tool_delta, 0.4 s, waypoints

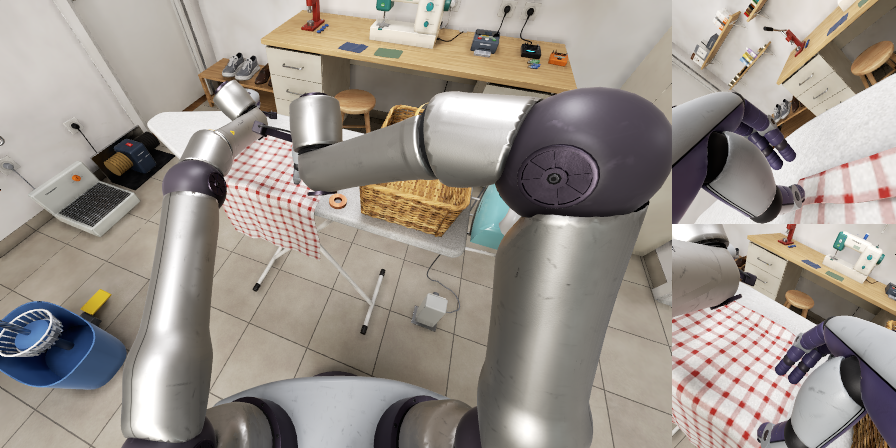R -80 430 493, -27 96 9, 19 -4 98, 54, tips 17 16 137, 26 87 138, 5 87 138, -15 87 134. L -266 507 805, -18 93 32, 3 33 -95, 26, tips 17 -30 137, 24 -73 138, 5 -73 138, -14 -73 134. Camera 1436, 0 79 61, 100 0 0

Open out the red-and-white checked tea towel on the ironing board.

R517436517515515514501t500500500i500500500m500500500r500500500 L496499483500500502501t500500500i500500500m500500500r500500500
